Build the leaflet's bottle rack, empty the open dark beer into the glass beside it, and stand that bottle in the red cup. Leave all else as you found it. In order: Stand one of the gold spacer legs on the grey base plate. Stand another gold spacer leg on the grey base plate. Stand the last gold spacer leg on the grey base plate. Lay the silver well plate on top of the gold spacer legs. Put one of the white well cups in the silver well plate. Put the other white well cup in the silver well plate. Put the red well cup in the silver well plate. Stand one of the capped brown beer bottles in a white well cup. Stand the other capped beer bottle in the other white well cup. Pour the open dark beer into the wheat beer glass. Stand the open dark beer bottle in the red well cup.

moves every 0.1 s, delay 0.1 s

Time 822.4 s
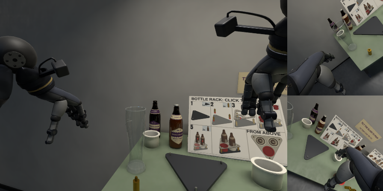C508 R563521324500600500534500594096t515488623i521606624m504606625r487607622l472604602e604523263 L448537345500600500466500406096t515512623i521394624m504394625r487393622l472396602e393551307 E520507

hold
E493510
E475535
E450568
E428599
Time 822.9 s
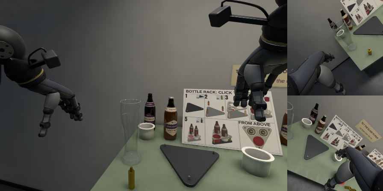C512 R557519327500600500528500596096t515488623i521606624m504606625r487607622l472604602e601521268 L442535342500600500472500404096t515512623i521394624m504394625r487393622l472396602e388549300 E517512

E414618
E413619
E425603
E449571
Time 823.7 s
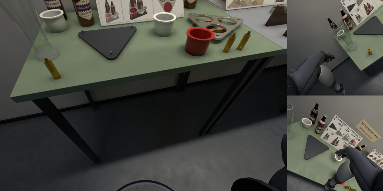C551 R503503345500600500480500598096t515488623i521606624m504606625r487607622l472604602e570506315 L394520305500600500520500402096t515512623i521394624m504394625r487393622l472396602e367534244 E489550

hold
hold
hold
R500499500 L500499500
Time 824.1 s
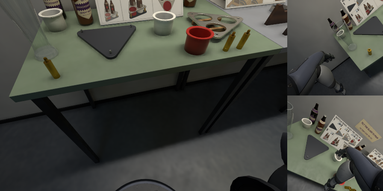C551 R503503346500600500480500598096t515488623i521606624m504606625r487607622l472604602e570506315 L394520305500600500520500402096t515512623i521394624m504394625r487393622l472396602e367534243 E489550

R500497500e500497500 L500497500e500497500
R500493500e500493500 L500493500e500493500
R500490499e500490500 L500490500e500490500
R500487499e500487500 L501487499e500487500
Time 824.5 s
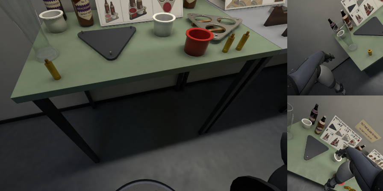C551 R503503346500600500480500598096t515488623i521606624m504606625r487607622l472604602e570507315 L394520305500600500520500402096t515512623i521394624m504394625r487393622l472396602e367534243 E489550

R500484500e501484500 L501484500e500484499
R501481500e500481500 L500481500e500481500
R501478500e500480500 L500478500e500480501
R500475500e499477499 L500476500e501477502
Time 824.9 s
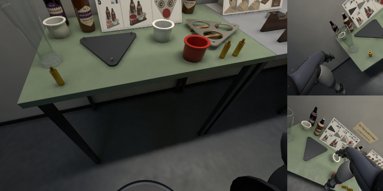C551 R503503345500600500480500598096t515488623i521606624m504606625r487607622l472604602e570507315 L394519305500600500520500402096t515512623i521394624m504394625r487393622l472396602e367535243 E489550

R500474500e498476498 L500474500e501476502
R500478500e499479499 L500478499e501479501
R500481500e500481500 L500481499e500481500
R500482500e500481501 L500481500e500481500
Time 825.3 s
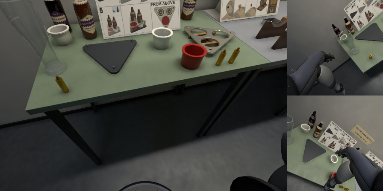C551 R503501346500600500480500598096t515488623i521606624m504606625r487607622l472604602e569506314 L394518305500600500520500402096t515512623i521394624m504394625r487393622l472396602e367534244 E489550

R500481500e501481501 L500480500e500480500
R500480500e501480500 L500480500e500480500
R500479500e500479500 L500480500e500480500
R500478499e500479500 L500479500e500479500
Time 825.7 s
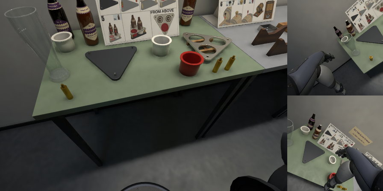C551 R503502346500600500480500598096t515488623i521606624m504606625r487607622l472604602e569506314 L394518305500600500520500402096t515512623i521394624m504394625r487393622l472396602e367534244 E489550

R500478499e500479500 L500478500e500478500
R500480500e500480500 L501479500e500479499
R501481500e500481500 L501481500e500480499
R501481500e500481500 L500481500e500481500
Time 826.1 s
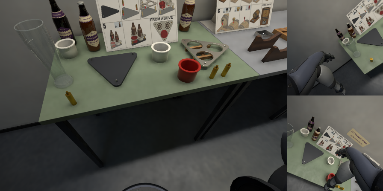C551 R503502345500600500480500598096t515488623i521606624m504606625r487607622l472604602e569506314 L394518305500600500520500402096t515512623i521394624m504394625r487393622l472396602e367534244 E489550

R500480500e500480500 L500480499e500481500
R500480500e500480500 L500480499e500481500
R500481500e500481500 L500481500e500481500
R500481500e500481500 L500481500e500481500
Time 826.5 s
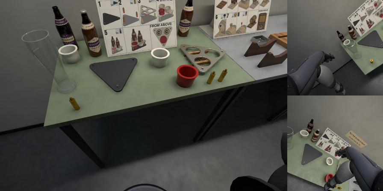C551 R503501345500600500480500598096t515488623i521606624m504606625r487607622l472604602e569506314 L394518305500600500520500402096t515512623i521394624m504394625r487393622l472396602e367534244 E489550

R500481500e500480500 L500480500e500481500
R500480500e500480500 L500480500e500480500
R500480500e500481500 L500481500e500480500
R500481500e500481500 L500481500e500481500
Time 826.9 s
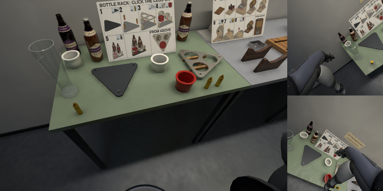C551 R503501346500600500480500598096t515488623i521606624m504606625r487607622l472604602e569506314 L394518305500600500520500402096t515512623i521394624m504394625r487393622l472396602e367534244 E489550

R500481500e501481500 L500481500e500481500
R501481500e501481501 L501481500e500481499
R501480499e500480500 L501479500e500480500
R500480499e500480500 L500480499e500480500
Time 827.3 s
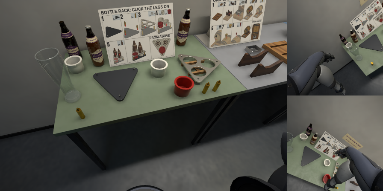C551 R503502346500600500480500598096t515488623i521606624m504606625r487607622l472604602e569506314 L394518305500600500520500402096t515512623i521394624m504394625r487393622l472396602e367534244 E489550

R500479500e500479500 L500480499e500480500
R500479500e500479500 L500479500e500479500
R500479500e500479500 L500479500e500479500
R500479500e500480500 L500479500e500479500
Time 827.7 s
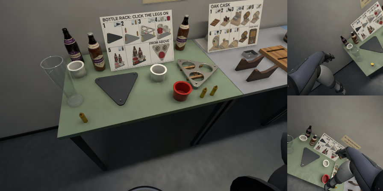C551 R503502345500600500480500598096t515488623i521606624m504606625r487607622l472604602e569506314 L394518305500600500520500402096t515512623i521394624m504394625r487393622l472396602e367534244 E489550

R500480500e500480500 L500480500e500480499
R500481500e501481500 L500481500e500481499
R501481500e501481500 L500480500e500481500
R501480500e500481500 L501480500e500480501
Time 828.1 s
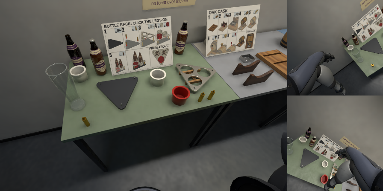C551 R503502346500600500480500598096t515488623i521606624m504606625r487607622l472604602e569506314 L394518305500600500520500402096t515512623i521394624m504394625r487393622l472396602e367534244 E489550

R500480500e500481500 L501481500e500481500
R500481500e500481500 L500481500e500481500
R500482499e500481500 L500481499e500481499
R500481499e500481500 L500481499e500481500
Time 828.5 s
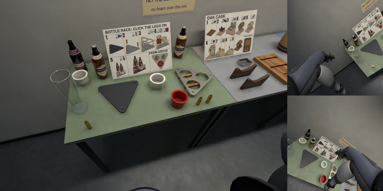C551 R503502346500600500480500598096t515488623i521606624m504606625r487607622l472604602e569506314 L394518305500600500520500402096t515512623i521394624m504394625r487393622l472396602e367534244 E489550

R500481500e501481501 L500482500e500482500
R500484500e502482502 L500484500e499482497
R501488500e503486502 L500487500e498485496
R501491500e501490501 L501491500e499490498
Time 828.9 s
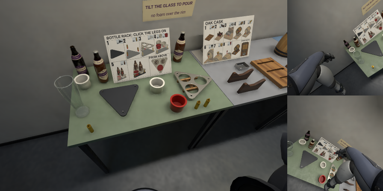C551 R503503345500600500480500598096t515488623i521606624m504606625r487607622l472604602e570507315 L394520305500600500520500402096t515512623i521394624m504394625r487393622l472396602e367535244 E489550

R500494500e500494500 L501494500e500494500
hold
hold
R500499500
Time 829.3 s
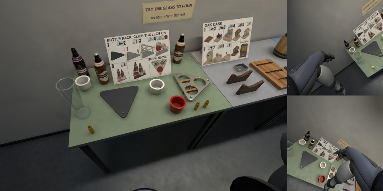C551 R503504345500600500480500598096t515488623i521606624m504606625r487607622l472604602e570506315 L394520305500600500520500402096t515512623i521394624m504394625r487393622l472396602e367534243 E489550

hold
hold
L500499500
hold
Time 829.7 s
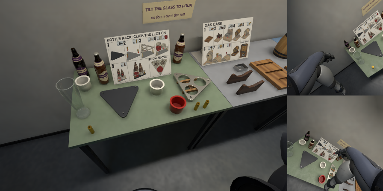C551 R503503345500600500480500598096t515488623i521606624m504606625r487607622l472604602e570506315 L394520305500600500520500402096t515512623i521394624m504394625r487393622l472396602e367534243 E489550

R497500499499499502500
R493502498498498504500e502500500
R490503497498498505500e503499499
R488504496497497507500e504500499
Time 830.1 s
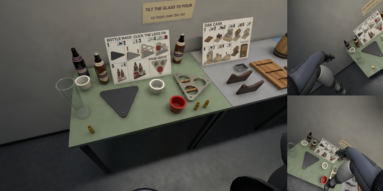C551 R501504345496600498478501598096t515488623i521606624m504606625r487607622l472604602e570507315 L394520305500600500520500402096t515512623i521394624m504394625r487393622l472396602e367534243 E489550

R484505493495496509500e505501499
R481505491493495511500e505501499
R478504489491495514500e506501499
R476503486489496516500e508501499
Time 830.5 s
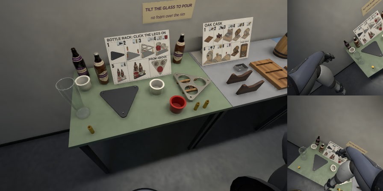C551 R493506341482598489472506596096t515488623i521606624m504606625r487607622l472604602e572506315 L394520305500600500520500402096t515512623i521394624m504394625r487393622l472396602e367534243 E489550

R475502483487496518500e509501499
R474500481484497520500e509502499
R474496479480498521500e510503498
R474491477477499523500e510502498
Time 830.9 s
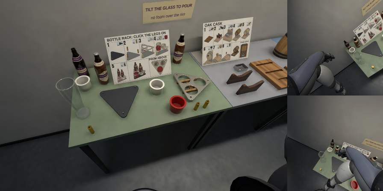C551 R480506333458584467464517591096t515488623i521606624m504606625r487607622l472604602e576507314 L394520305500600500520500402096t515512623i521394624m504394625r487393622l472396602e367534243 E489550

R476486478474501525500e512503498
R479480481470503525500e513504498
R482474486467504526500e512504498
R486469493464506527500e513503497
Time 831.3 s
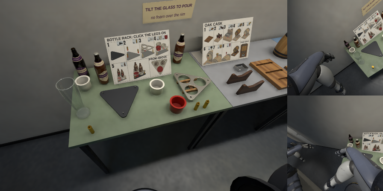C551 R469498323432544441455539581096t515488623i521606624m504606625r487607622l472604602e580508313 L394520305500600500520500402096t515512623i521394624m504394625r487393622l472396602e367534243 E489550

R491465502460509526500e514504497
R497463514456511526500e514505497
R504466521454511525500e515506496
R511474519451510523500e519507495
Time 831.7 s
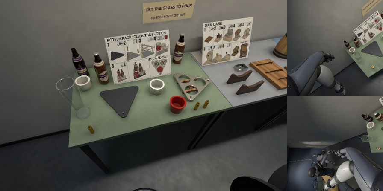C551 R465480326419477446444562556096t515488623i521606624m504606625r487607622l472604602e586509312 L394520305500600500520500402096t515512623i521394624m504394625r487393622l472396602e367534243 E489550

R514486512448507519500e521508494
R512502496449502514500e520511495
R510502493448500514500e516511497
R513482515444504519500
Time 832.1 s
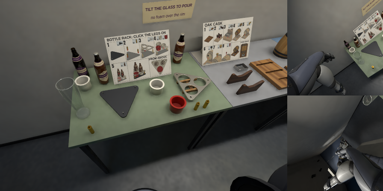C551 R470474330429430491429571507096t515488623i521606624m504606625r487607622l472604602e594513309 L394520305500600500520500402096t515512623i521394624m504394625r487393622l472396602e367534243 E489550

R519469538440507523500
R524475546439507525500
R526489544439506525500e500502501
R527501538441505525500e500501500
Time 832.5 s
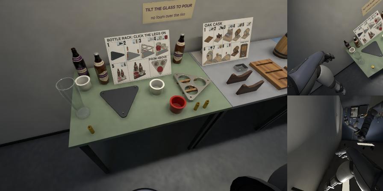C551 R480464348457436563410527466096t515488623i521606624m504606625r487607622l472604602e596515309 L394520305500600500520500402096t515512623i521394624m504394625r487393622l472396602e367534243 E489550

R525510530443505525500e500501500
R522518522445505523500
R518524514448505522500
R515528507452506520500
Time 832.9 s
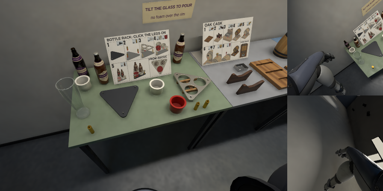C551 R491472362476497597409465477096t515488623i521606624m504606625r487607622l472604602e596515309 L394520305500600500520500402096t515512623i521394624m504394625r487393622l472396602e367534243 E489550

R513530501455506518500
R513529495457506516500
R512527490461507513500
R510525486465507511500
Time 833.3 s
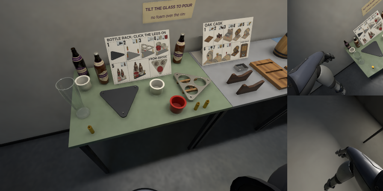C551 R497488360478554581422440519096t515488623i521606624m504606625r487607622l472604602e596516310 L394520305500600500520500402096t515512623i521394624m504394625r487393622l472396602e367534243 E489550

R508522484469507509500
R507519484472507507500
R507516484476506505500
R506513485480505504500e499501502
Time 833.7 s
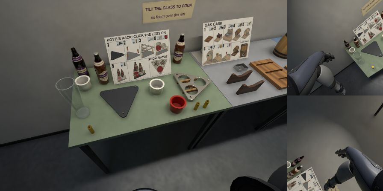C551 R501498353476582551434447553096t515488623i521606624m504606625r487607622l472604602e596515309 L394520305500600500520500402096t515512623i521394624m504394625r487393622l472396602e367534243 E489550

R506510487483505503500e498502503
R505509489487504501500
R503506492491503501500
R502503495494501501500
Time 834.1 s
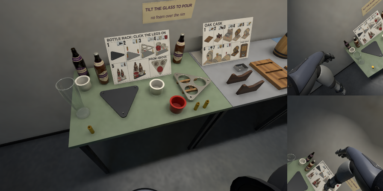C551 R503503346475591533440459569096t515488623i521606624m504606625r487607622l472604602e596516310 L394520305500600500520500402096t515512623i521394624m504394625r487393622l472396602e367534243 E489550

hold
hold
hold
R500496500e499496500 L500496500e500496500
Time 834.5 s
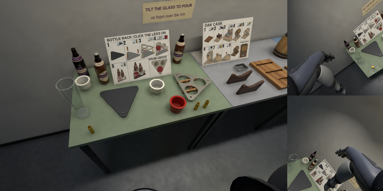C551 R503504345474592529441461570096t515488623i521606624m504606625r487607622l472604602e596516310 L394520305500600500520500402096t515512623i521394624m504394625r487393622l472396602e367534243 E489550

R500489500e499489500 L500489500e500489500
R500482499e499482500 L500482499e500482501
R500478499e499478500 L501478499e500479501
R500479499e500479500 L501480499e500479500
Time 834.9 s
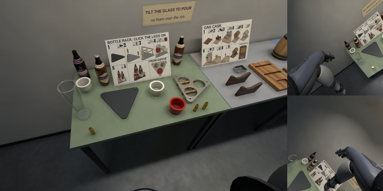C551 R503503345475592529440461570096t515488623i521606624m504606625r487607622l472604602e596517310 L394519305500600500520500402096t515512623i521394624m504394625r487393622l472396602e367535243 E489550

R500486500e500484500 L500486500e499485498
L500494500
R500499501
hold
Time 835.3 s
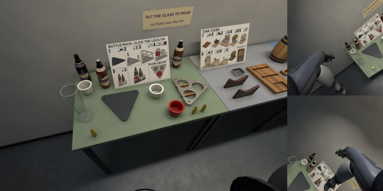C551 R503504345475592530440461570096t515488623i521606624m504606625r487607622l472604602e596516310 L394520305500600500520500402096t515512623i521394624m504394625r487393622l472396602e367534243 E489550

hold
hold
hold
B501500495
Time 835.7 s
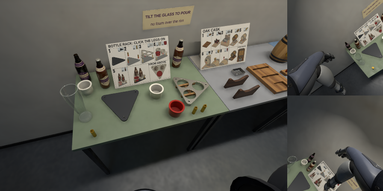C551 R503504346475592530440461570096t515488623i521606624m504606625r487607622l472604602e596516310 L394520305500600500520500402096t515512623i521394624m504394625r487393622l472396602e367534243 E489550

B504500488
B506500479
R502501503 L501500504 B508500472
R502501502500501500500 B511500464
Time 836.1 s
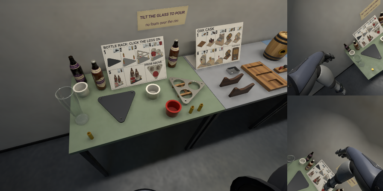C551 R503503346475592530440461570096t515488623i521606624m504606625r487607622l472604602e595516311 L394520305500600500520500402096t515512623i521394624m504394625r487393622l472396602e367534242 E489550

R502500501 L502500502 B513499457
R502500501 B515499450
B517499444
B519499439
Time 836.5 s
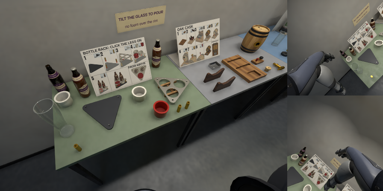C551 R504504346475592530441461571096t515488623i521606624m504606625r487607622l472604602e595516311 L394520305500600500520500402096t515512623i521394624m504394625r487393622l472396602e367534240 E489550

B520499434
B521499429
L502500501 B522498425
B524498422
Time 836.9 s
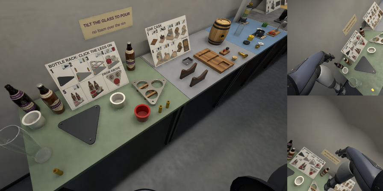C551 R504504346475592530441461571096t515488623i521606624m504606625r487607622l472604602e594516311 L394520305500600500520500402096t515512623i521394624m504394625r487393622l472396602e367534238 E489550

B524498422
R502500500 B524498420
B525498419
L501499499 B525498419
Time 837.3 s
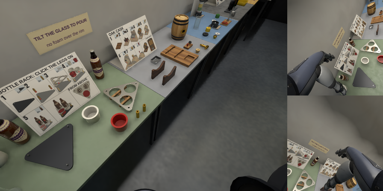C551 R504504345475592530441461571096t515488623i521606624m504606625r487607622l472604602e594516311 L395520305500600500520500402096t515512623i521394624m504394625r487393622l472396602e367534238 E489550

B524498420
B524498421
B523498424
B522498428
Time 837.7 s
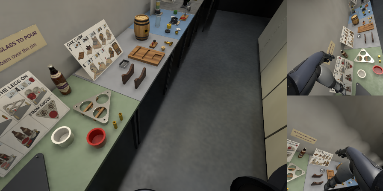C551 R504504345475592530441461571096t515488623i521606624m504606625r487607622l472604602e594516311 L395520305500600500520500402096t515512623i521394624m504394625r487393622l472396602e367534238 E489550

B521498432
B519498437
B517499442
B516499448
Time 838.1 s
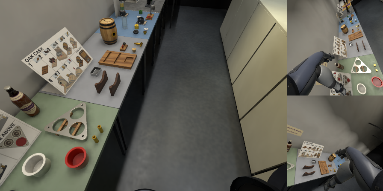C551 R504504345475592530441461571096t515488623i521606624m504606625r487607622l472604602e594516310 L395520305500600500520500402096t515512623i521394624m504394625r487393622l472396602e367534239 E489550

R499499498 B514499453
L499500498 B512499460
B510499468
B507499475
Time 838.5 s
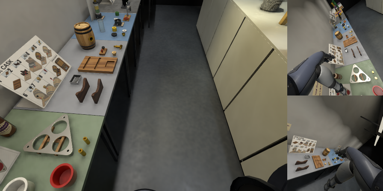C551 R504504345475592530441461571096t515488623i521606624m504606625r487607622l472604602e595516310 L394520305500600500520500402096t515512623i521394624m504394625r487393622l472396602e367534241 E489550

B505499483
R499499498 L499499497 B503499491
B501499499
B501499506
